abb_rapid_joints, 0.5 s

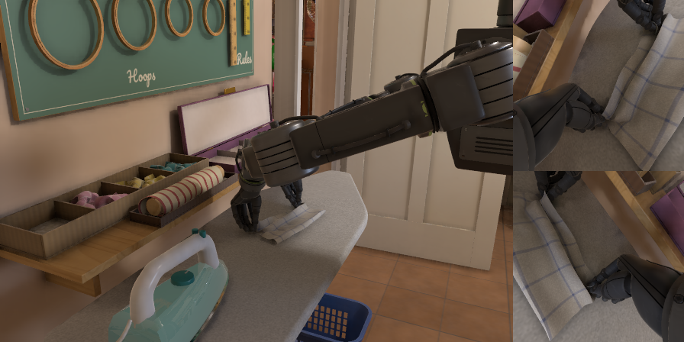R joints 68 40 -94 91 58 -59 46, 522 -157 899, -30 -8 -95, 92 23 -31, 0, tips 15 40 104, 19 45 106, 2 38 105, -11 39 102, -23 40 91. L joints 67 19 -91 73 62 -59 30, 552 35 897, -27 15 -95, -82 48 31, 0, tips 12 -42 103, 19 -45 106, 3 -37 104, -11 -39 102, -23 -39 92. Torso joints 832. Base. Camera 37 911 1366, 48 -82 -30, -87 -50 0
T_ROB_R: MoveAbsJ [67.6,39.9,-93.8,90.7,57.6,-58.6,46.0], vmax, fine, tool0;
T_ROB_R: g_MoveTo 0.0;
T_ROB_R: Set_thumb [14.5,39.8,104.0];
T_ROB_R: Set_index [19.4,44.7,106.2];
T_ROB_R: Set_middle [2.2,38.3,105.2];
T_ROB_R: Set_ring [-10.9,38.7,102.0];
T_ROB_R: Set_little [-23.1,39.8,91.4];
T_ROB_L: MoveAbsJ [66.9,19.2,-90.5,73.0,61.7,-59.3,29.7], vmax, fine, tool0;
T_ROB_L: g_MoveTo 0.0;
T_ROB_L: Set_thumb [12.0,-41.5,102.9];
T_ROB_L: Set_index [19.2,-44.7,106.3];
T_ROB_L: Set_middle [3.4,-36.8,104.0];
T_ROB_L: Set_ring [-10.9,-38.5,101.8];
T_ROB_L: Set_little [-22.8,-39.4,92.0];
Set_torso [831.6];
Set_base [0.0,0.0,0.0];

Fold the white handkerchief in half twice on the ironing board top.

T_ROB_R: g_MoveTo 5.5;
T_ROB_R: Set_thumb [12.0,29.2,104.6];
T_ROB_R: Set_index [17.9,47.5,105.3];
T_ROB_R: Set_middle [3.3,49.0,105.0];
T_ROB_R: Set_ring [-10.9,47.3,101.9];
T_ROB_R: Set_little [-23.2,48.1,92.0];
T_ROB_L: MoveAbsJ [67.0,20.0,-90.4,73.7,61.8,-59.4,29.5], vmax, fine, tool0;
T_ROB_L: g_MoveTo 5.2;
T_ROB_L: Set_thumb [12.5,-29.0,105.0];
T_ROB_L: Set_index [17.6,-48.0,105.4];
T_ROB_L: Set_middle [3.3,-47.2,105.0];
T_ROB_L: Set_ring [-10.9,-47.7,102.2];
T_ROB_L: Set_little [-23.1,-48.7,91.9];
